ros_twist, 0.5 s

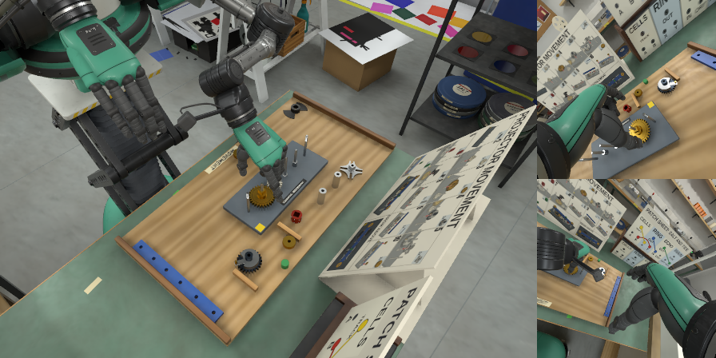R 418 -106 325, 0 0 -100, 100 0 0, 96, tips 15 -12 123, 21 106 124, 4 106 125, -13 107 122, -28 104 102. L 540 43 109, 5 -2 -100, -100 -3 -5, 60, tips 15 3 124, 15 -100 125, 7 -44 74, -10 -40 66, -21 -39 59. Base. Camera 875 -282 724, -43 44 -79, 71 70 1

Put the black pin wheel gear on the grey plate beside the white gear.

right_twist: {linear: {x: 0.000, y: 0.000, z: 0.000}, angular: {x: 0.00, y: 0.00, z: 0.00}}
right_gripper: {position: 0.096}
right_thumb: {thumb_x: 0.000, thumb_y: 0.000, thumb_z: 0.000}
right_index: {index_x: 0.000, index_y: 0.000, index_z: 0.000}
right_middle: {middle_x: 0.000, middle_y: 0.000, middle_z: 0.000}
right_ring: {ring_x: 0.000, ring_y: 0.000, ring_z: 0.000}
right_little: {little_x: 0.000, little_y: 0.000, little_z: 0.000}
left_twist: {linear: {x: 0.044, y: -0.059, z: 0.007}, angular: {x: 0.00, y: 0.00, z: -0.51}}
left_gripper: {position: 0.028}
left_thumb: {thumb_x: 0.003, thumb_y: -0.035, thumb_z: -0.035}
left_index: {index_x: 0.002, index_y: 0.038, index_z: -0.037}
left_middle: {middle_x: 0.000, middle_y: 0.000, middle_z: 0.000}
left_ring: {ring_x: 0.000, ring_y: 0.000, ring_z: 0.000}
left_little: {little_x: 0.000, little_y: 0.000, little_z: 0.000}
cmd_vel: {linear: {x: 0.000, y: 0.000}, angular: {z: 0.000}}
